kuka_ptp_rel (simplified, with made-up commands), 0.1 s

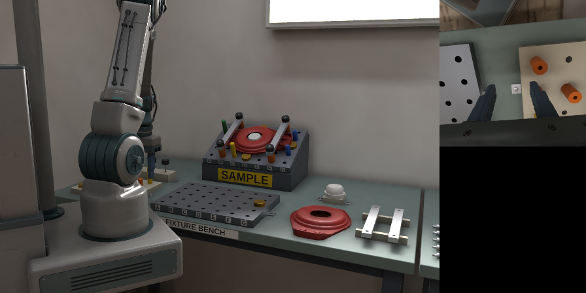R joints -40 20 27 129 -16 35 41, 225 340 85, 0 0 -100, -61 79 0, 48. Torso joints 500. Base. Camera -140 -925 455, 44 87 -22, 90 -45 0

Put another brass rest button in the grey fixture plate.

PTP_REL {A1 -3.28, A2 1.27, A3 -0.08, A4 -1.92, A5 -0.58, A6 0.82, A7 3.36}
